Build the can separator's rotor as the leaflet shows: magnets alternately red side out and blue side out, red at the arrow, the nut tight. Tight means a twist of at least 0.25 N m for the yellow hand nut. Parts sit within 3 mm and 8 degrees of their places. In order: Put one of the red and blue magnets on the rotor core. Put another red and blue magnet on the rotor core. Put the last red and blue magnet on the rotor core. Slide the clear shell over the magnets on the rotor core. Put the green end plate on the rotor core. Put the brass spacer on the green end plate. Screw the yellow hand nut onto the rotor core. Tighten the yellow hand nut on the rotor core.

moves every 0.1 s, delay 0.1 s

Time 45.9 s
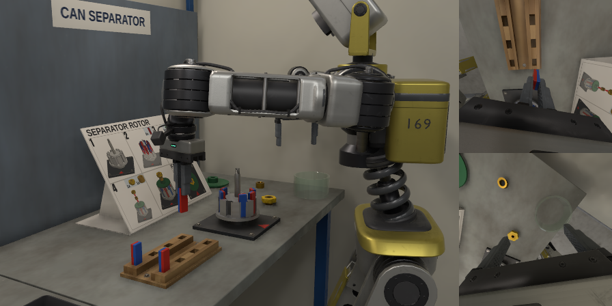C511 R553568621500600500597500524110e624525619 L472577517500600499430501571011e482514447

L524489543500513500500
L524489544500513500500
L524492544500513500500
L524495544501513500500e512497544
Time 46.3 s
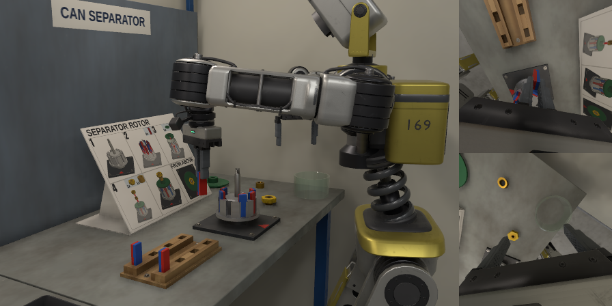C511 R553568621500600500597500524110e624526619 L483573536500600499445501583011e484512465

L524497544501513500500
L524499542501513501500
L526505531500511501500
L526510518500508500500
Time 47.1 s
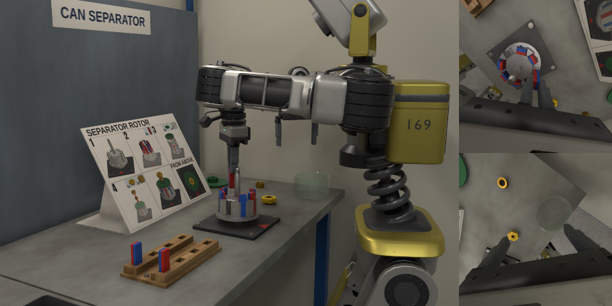C511 R553568621500600500597500525110e624526619 L501577560499600500471500596011e493515489

hold
hold
L500500500
hold
hold
L499500500
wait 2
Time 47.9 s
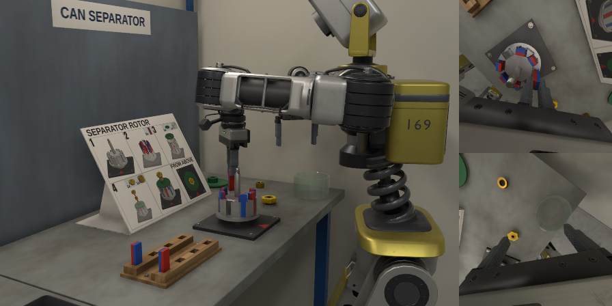C511 R553568621500600500597500524110e624526619 L501578560500600500470500596011e492516489

hold
L501501499
L502502499500501500500
L501506499
L500512499
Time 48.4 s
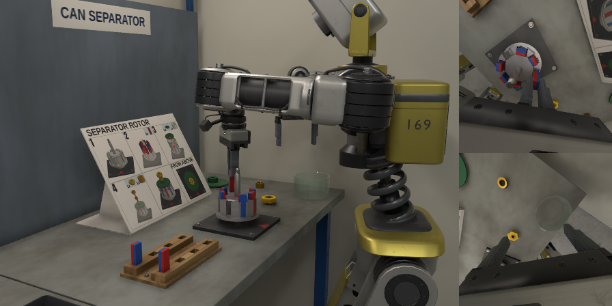C511 R553568621500600500597500524110e624526619 L501578560500600500471500596011e492516489

L500519499
L500523499e500508502
L499520499
L500515500
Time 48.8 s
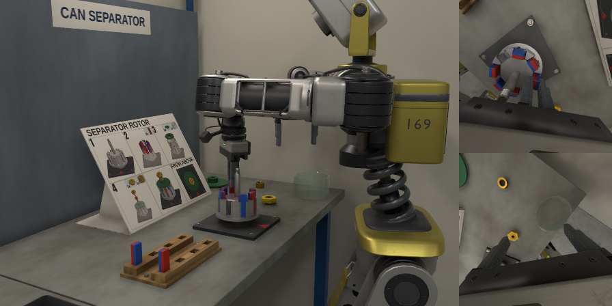C511 R553568621500600500597500524110e624525619 L501587560500600500471499596011e492519489

L500508500
hold
hold
L500501500500500500515
L500501500500500500513
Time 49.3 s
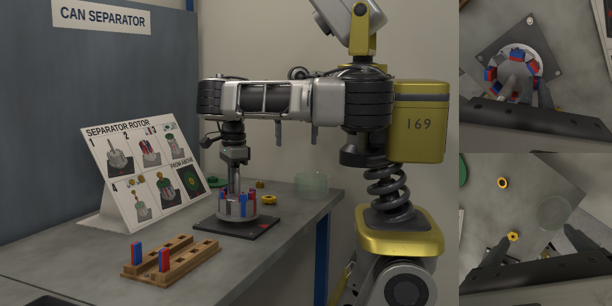C511 R553568621500600500597500524110e624525619 L501590560500600500471500596011e493521489

hold
hold
L500495500
L500488500
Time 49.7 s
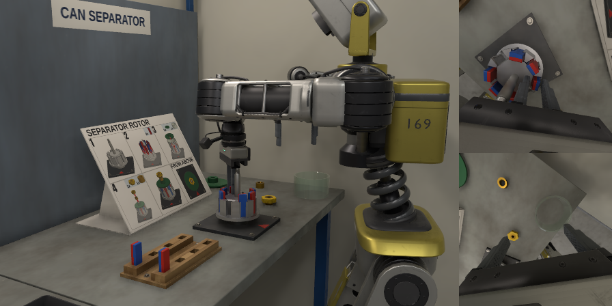C511 R553568621500600500597500524110e624525619 L501590560500600500471500596024e493521489

L495480500500499500500
L487474500500497500500
L479477490500495500500
L473488474499492500500
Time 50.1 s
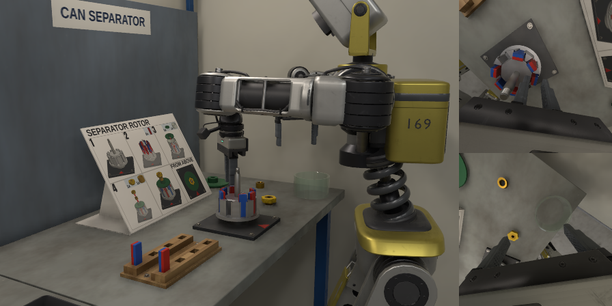C511 R553568621500600500597500524110e624525619 L499582560500600500469500595024e492517488

L474497460500490500500e483492462
Re500499500 L480501452500489500500
L486502450500489500500
L487501450500490500500
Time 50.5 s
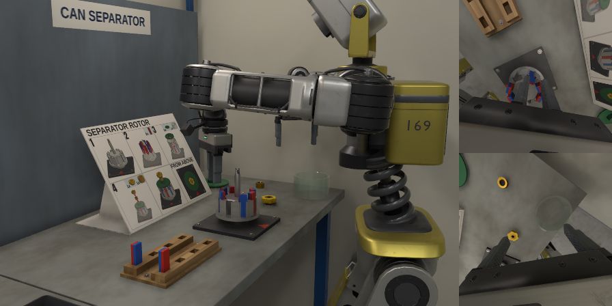C511 R553568621500600500597500525110e624526619 L488579544499600500456500590024e485514473

L486501450499490499500
L485500450499490499500
L485500450499490500500
L485501451500490500500
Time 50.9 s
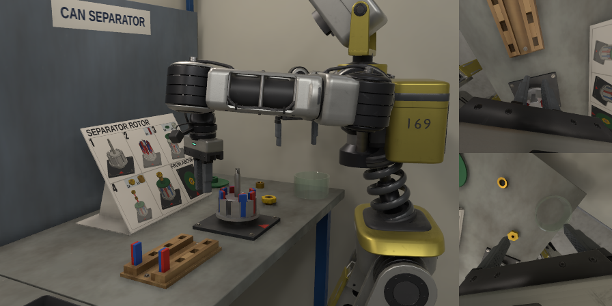C511 R553568621500600500597500524110e624525619 L482579522500600500443500582024e482513451

L485501451500489500500
L486502450499489500500e510499456
L486502450499490500500e513498458
L485501451500490499500e516497459
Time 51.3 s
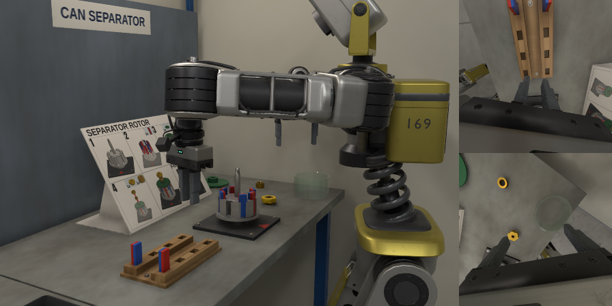C511 R553568621500600500597500524110e624525619 L475580500499600500430500572024e485513430

L485500451500490499500e518501461
L485499451499490500500e520503462
L487505455499490500500e519503469
L489513464500489500500
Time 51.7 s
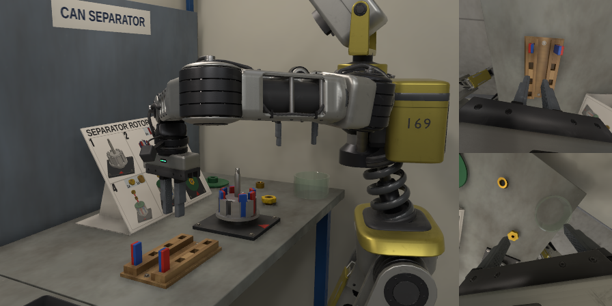C511 R553568621500600500597500524110e624525619 L469580479500600500420500560024e493513412

L492518476500491500500
L496519489499494500500
L499514498499497500500
hold
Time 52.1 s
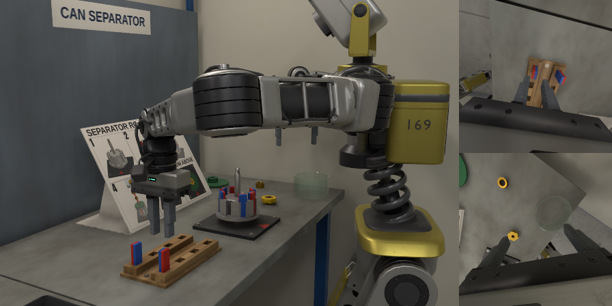C511 R553567621500600500597500524110e624526619 L465587468500600500413500549024e498516405

L500501501
hold
hold
L501508499
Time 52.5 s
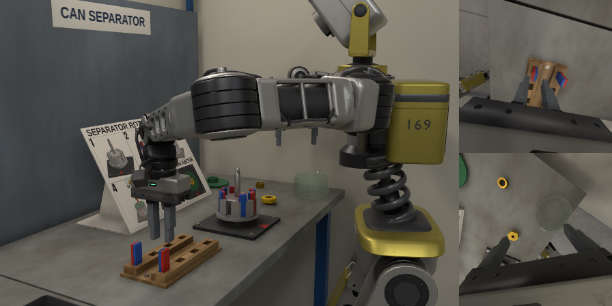C511 R553568621500600500597500524110e624525619 L465588468500600499412501548024e497517405

L502516498
L502519499501499500500
L500517500
L500511500
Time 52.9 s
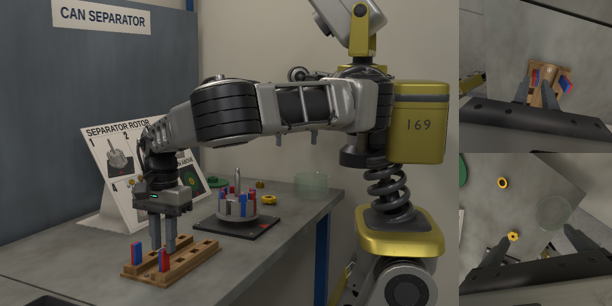C511 R553568621500600500597500525110e624525619 L466595467500600500412500548024e497519405

L500504500
L500501500
hold
L500500500500500500476
hold
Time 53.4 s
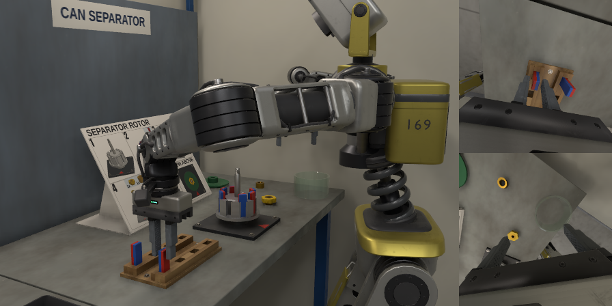C511 R553568621500600500597500524110e624525619 L466597467500600500412500548024e497521405

hold
hold
L500499500
L501493499
L501484500500501500500
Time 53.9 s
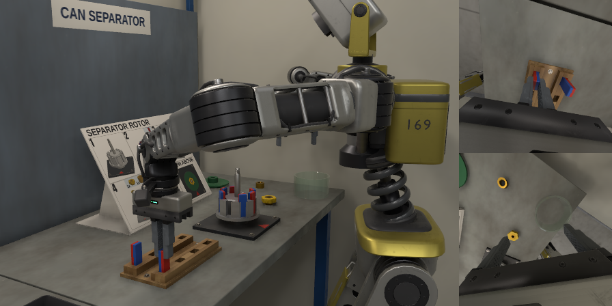C511 R553568621500600500597500524110e624525619 L466597467500600500412500548011e497521405

L502473504500503500500e501486499
L505466509499506500500
L508474519499512500500
L511487527500516500500
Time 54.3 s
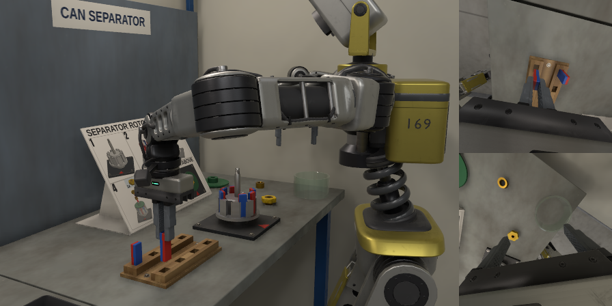C511 R553568621500600500597500524110e624525619 L467586469500600500415500552011e497516405

L513493530500518500500
L514494530500518500500
L514494530500518500500
L513493530501519500500e488495525
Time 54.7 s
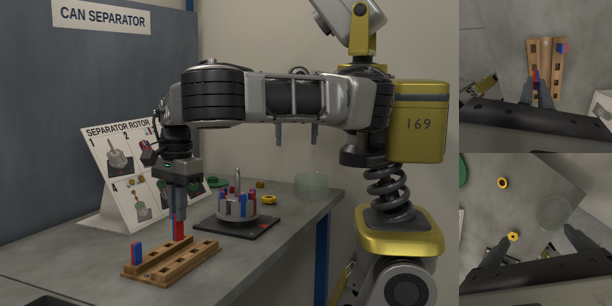C511 R553568621500600500597500524110e624525619 L473581481500600499431500572011e492514413

L513494530501519500500e489494525
L513494530500518500500
L513494529500518500500
L513494529500518500500
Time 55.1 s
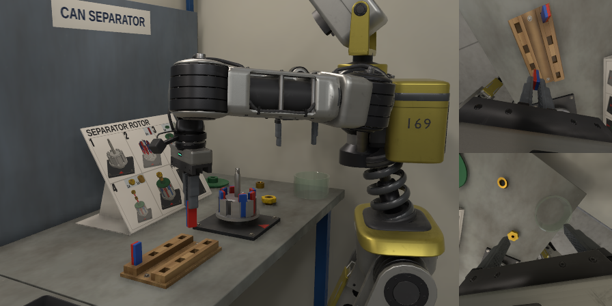C511 R553568621500600500597500524110e624525619 L478579495500600500454500589011e487512424

L513494530500518500500
L512494530500518500500
L513494529501518500500
L515494529501518500500e497494529
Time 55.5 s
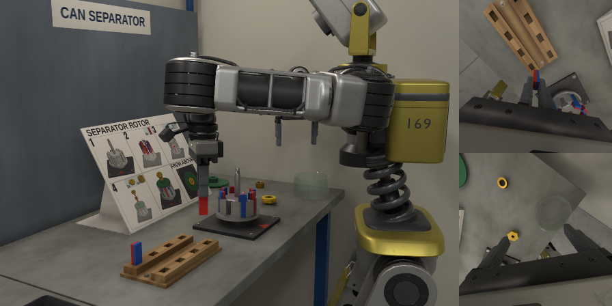C511 R553568621500600500597500524110e624525619 L484576508499600499480500598011e484511436

L515493529500518500500e498493531
L514493530500518500500
L513493530500518500500
L513494530500519500500
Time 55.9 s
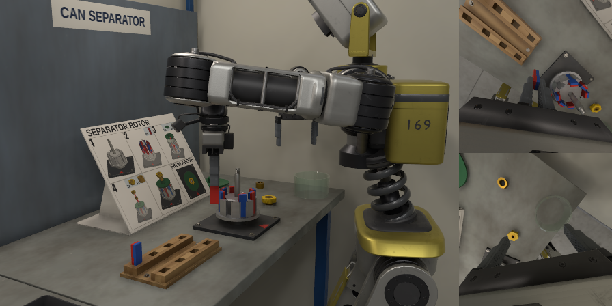C511 R553568621500600500597500524110e624526619 L490573521499600500508500600011e482510450

L514495531500519500500
L514497531501518500500
L513503528501516500500
L510509523500513500500
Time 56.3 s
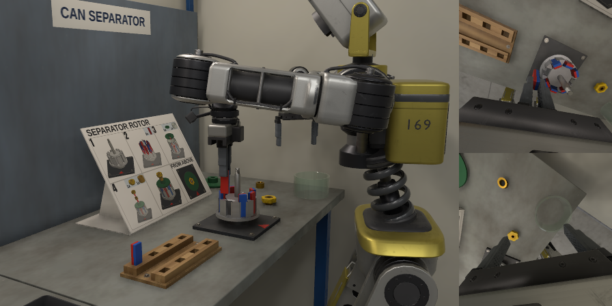C511 R553568621500600500597500524110e624525619 L496571534500600500536500593011e484510463

L506514513500508500500
L502515504e501504506
L499510500
L499504500
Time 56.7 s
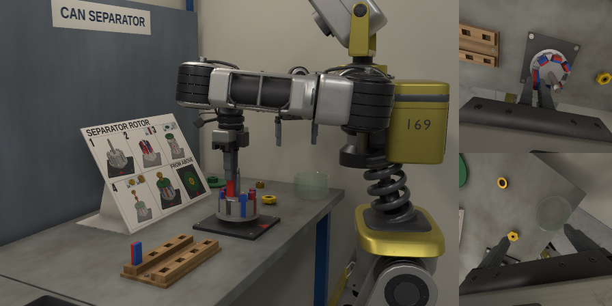C511 R553568621500600500597500525110e624525619 L499577540500600500548500588011e485513470

hold
hold
hold
L499504500
L498510500
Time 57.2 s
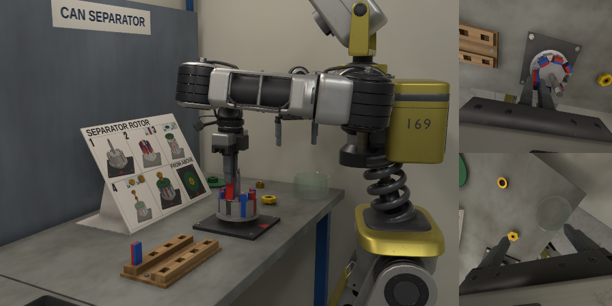C511 R553568621500600500597500524110e624525619 L499578541500600500547500588011e485513470

L499518500
L499524500
L500522500
L500515500
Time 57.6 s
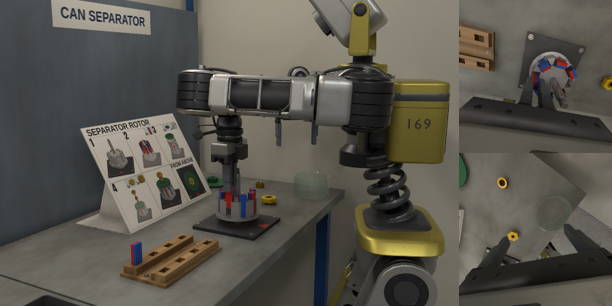C511 R553568621500600500597500524110e624525619 L499585541500600500548500588011e485517471

L500508500
hold
hold
L500501500500501500514
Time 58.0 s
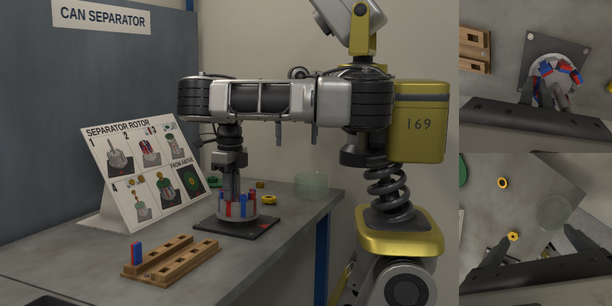C511 R553568621500600500597500524110e624525619 L499589541500600500547500588011e485520471

L500501500500501500513
L500501500500500500500
hold
L500495499
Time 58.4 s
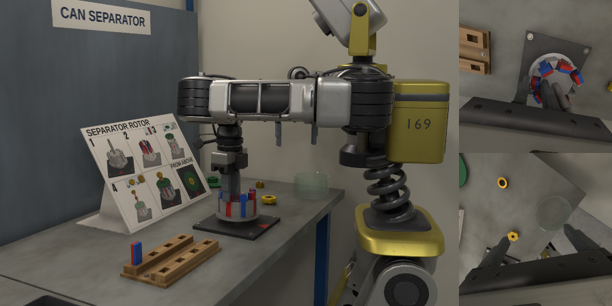C511 R553568621500600500597500524110e624525619 L499590541500600500548500588024e485520471

L500487499
L497481495500497500500
L492477489500493500500
L486480481500488500500
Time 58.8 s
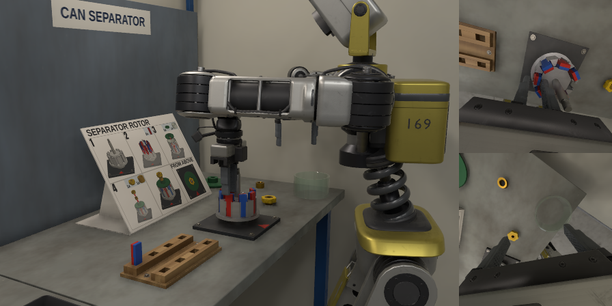C511 R553568621500600500597500524110e624525619 L498583539500600500545500589024e484517470

L481491475500484500500e495492472
L479499472500482500500e496494470
L479501470500481500500
L479500470500481500500
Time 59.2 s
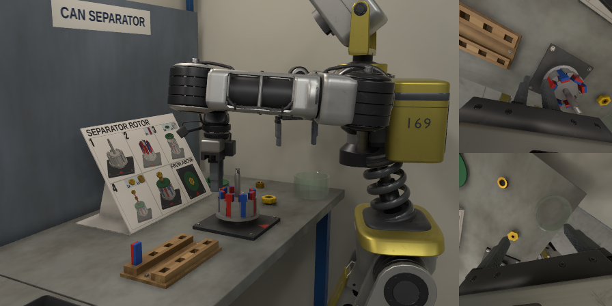C511 R553568621500600500597500524110e624525619 L490580528499600500522500598024e482514459

L478499470500481500500
L478500470499481500500
L478500470499481500500
L477500470500482500500e504496471
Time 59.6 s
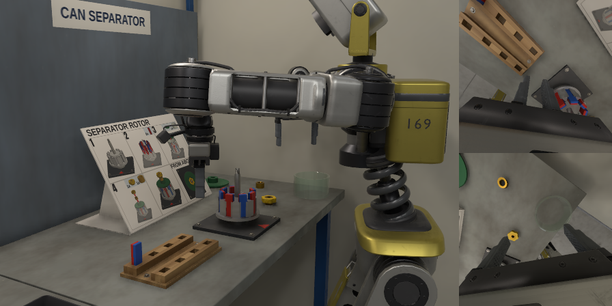C511 R553568621500600500597500524110e624525619 L480580515499600500493500600024e482514445

L477501469500482500500
L477501469500481500500
L477501470500481500500
L477500470500481500500
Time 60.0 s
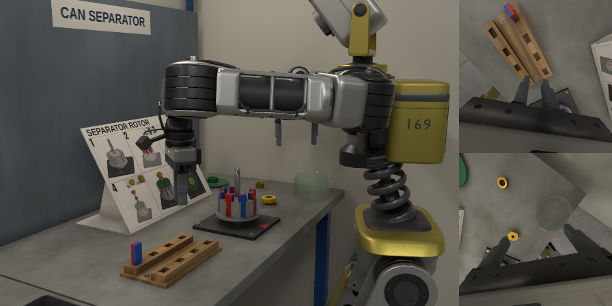C511 R553568621500600500597500524110e624525619 L470580501499600500465499594024e484513433

L477499470499481500500
L477499470499482500500
L477500470500482500500
L478501470500481500500e507499484
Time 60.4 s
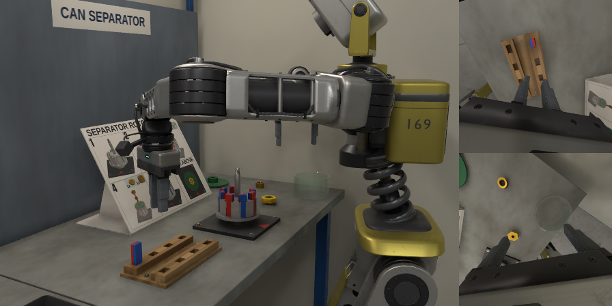C511 R553568621500600500597500524110e624525619 L460580488500600500440500580024e487514423

L479501470500481500500e507499485
L482506475500482500500e505502489
L488516484500483500500e502506495
L494521493500485500500
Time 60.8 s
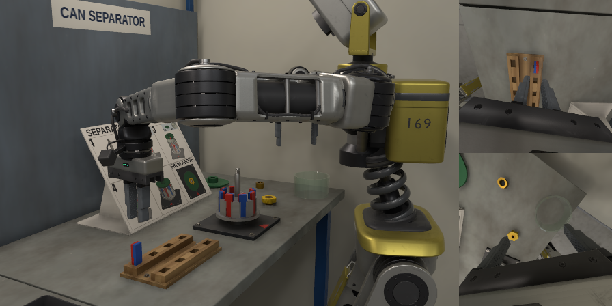C511 R553568621500600500597500524110e624525619 L451582476500600500420500560024e490514417

L499517498500489500500
L500511500499494500500
L500505501
L500502501
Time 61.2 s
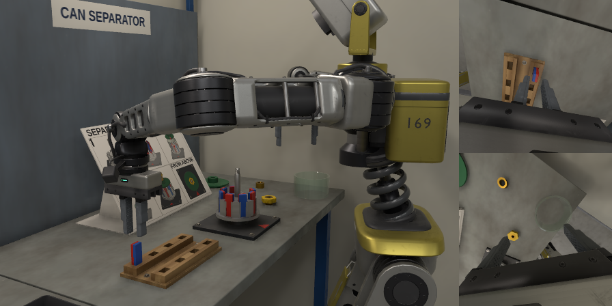C511 R553568621500600500597500524110e624525619 L450588475500600499412501548024e490517417

hold
hold
hold
L500507501
L501515501501500500500
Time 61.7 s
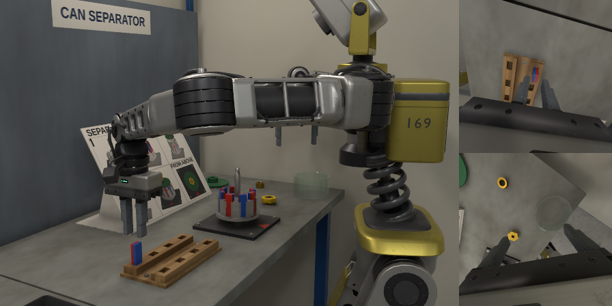C511 R553568621500600500597500524110e624525619 L450589476500600499412500548024e490518417

L500518500
L499516500
L500511500
L500504500
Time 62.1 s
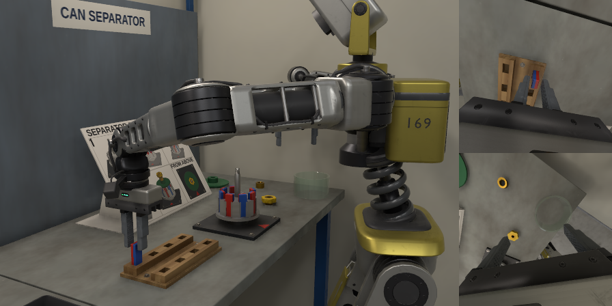C511 R553568621500600500597500524110e624525619 L450596476500600500412500548024e489521418

L500501500
L500500500500500500476
hold
hold
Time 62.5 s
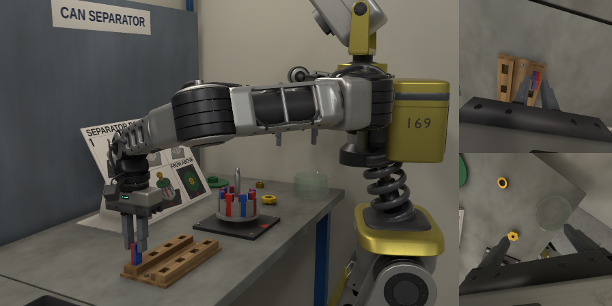C511 R553568621500600500597500524110e624525619 L450597476500600500412500548011e489522418

hold
R500501500500500500460 L500499500
R500505499500500500460 L499492500
R501511498500500500460 L499483501
R502520498500500500460 L503472506500502500500
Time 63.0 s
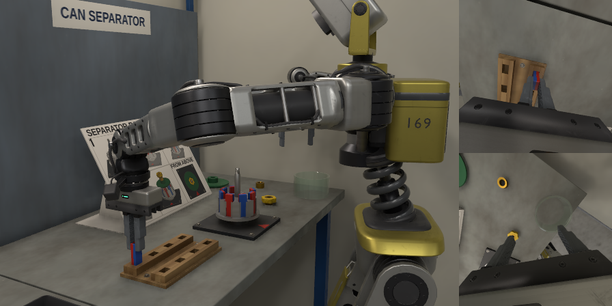C511 R553569621500600500597500525072e624525618 L450595476500600500412500548011e489521418

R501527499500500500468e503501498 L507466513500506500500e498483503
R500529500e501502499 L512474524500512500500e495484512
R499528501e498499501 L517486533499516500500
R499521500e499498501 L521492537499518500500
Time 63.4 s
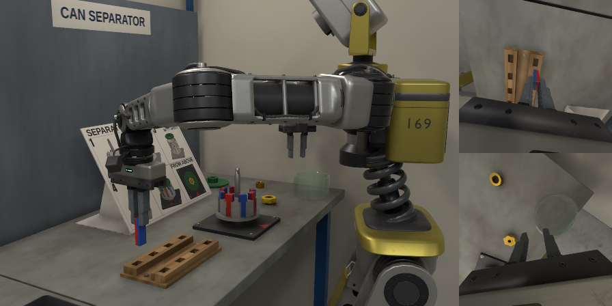C511 R553579620500600500597500524030e625525618 L453583482500600500417500556011e489515420

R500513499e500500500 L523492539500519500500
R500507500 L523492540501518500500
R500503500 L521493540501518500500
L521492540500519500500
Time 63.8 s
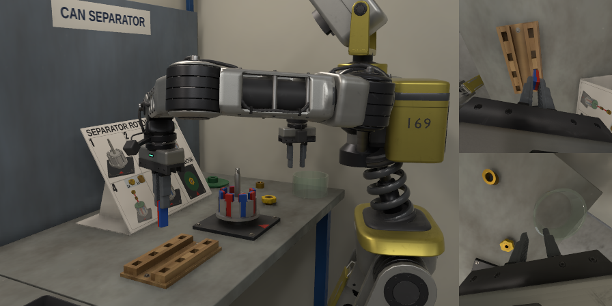C511 R553586620500600500597500524030e625524618 L463580499500600500436500577011e485513431

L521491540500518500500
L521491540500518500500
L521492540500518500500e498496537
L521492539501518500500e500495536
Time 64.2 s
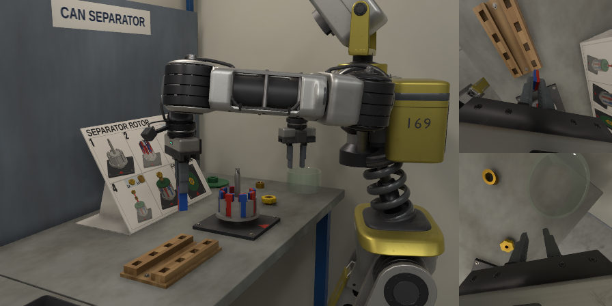C511 R553586620500600500597500524030e625524618 L472576516500600500460500592011e482512445

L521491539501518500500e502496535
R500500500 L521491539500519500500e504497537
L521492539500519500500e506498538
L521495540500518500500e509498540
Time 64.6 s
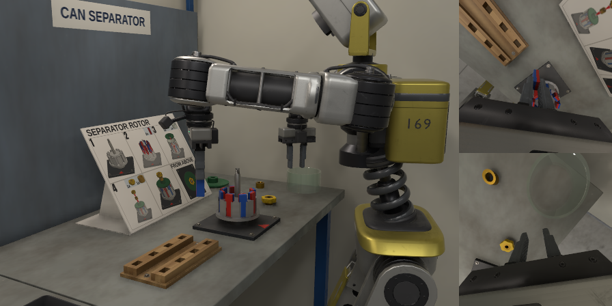C511 R553586620500600500597500524030e625524618 L481572533500600500488500599011e483510462

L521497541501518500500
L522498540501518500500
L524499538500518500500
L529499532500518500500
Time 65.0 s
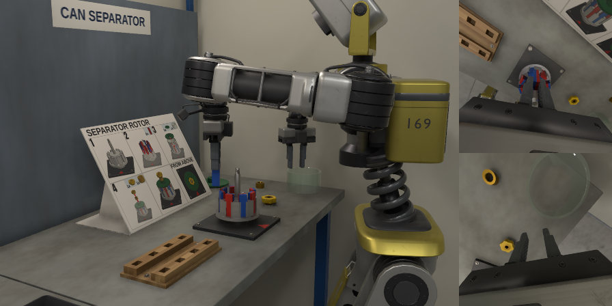C511 R553586620500600500597500524030e625524618 L491571551500600500516500599011e488511479

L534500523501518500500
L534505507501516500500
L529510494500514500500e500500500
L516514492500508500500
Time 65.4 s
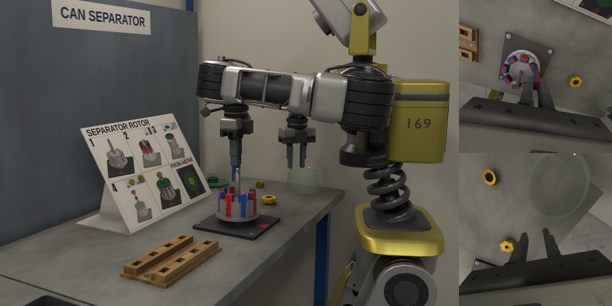C511 R553586620500600500597500524030e625524618 L505572561500600500541500591011e493512489

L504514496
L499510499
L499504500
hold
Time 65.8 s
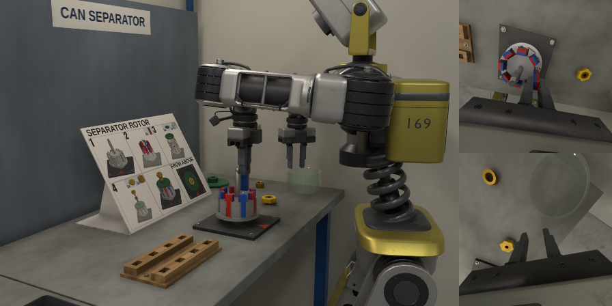C511 R553586620500600500597500524030e625524618 L509577559500600500548500588011e492514489

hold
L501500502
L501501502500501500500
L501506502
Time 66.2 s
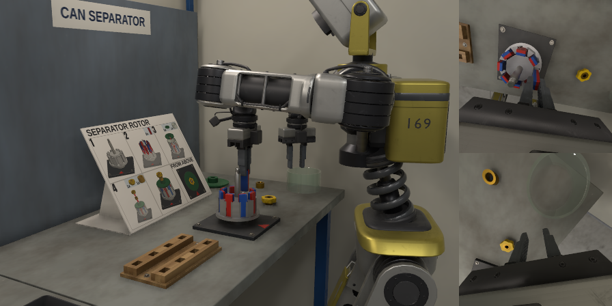C511 R553586620500600500597500524030e625524618 L509577559500600500548500588011e493514489

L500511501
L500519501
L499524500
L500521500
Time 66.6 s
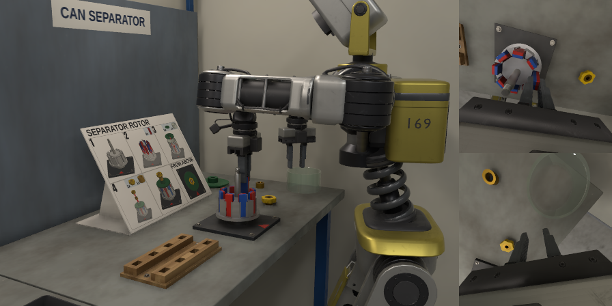C511 R553586620500600500597500524030e625524618 L509584559500600500548500588011e493517490

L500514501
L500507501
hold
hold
